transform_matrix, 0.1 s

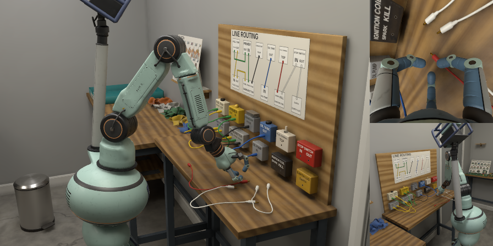R 419 -216 38, 65 -5 -76, -75 6 -65, 26, tips 0 -21 133, 18 10 133, -18 11 132. Base. Camera -290 -1508 714, 33 90 -29, 94 -35 -2
matrix: -0.075 -0.754 0.652 0.419 -0.997 0.058 -0.048 -0.216 -0.001 -0.654 -0.757 0.038; gripper: 0.026; thumb: 0.000 -0.021 0.133; index: 0.018 0.010 0.133; middle: -0.018 0.011 0.132
base: 0.000 0.000 0.000

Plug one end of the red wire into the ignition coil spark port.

matrix: -0.081 -0.753 0.653 0.430 -0.997 0.061 -0.053 -0.218 0.000 -0.655 -0.756 0.020; middle: -0.018 0.011 0.133
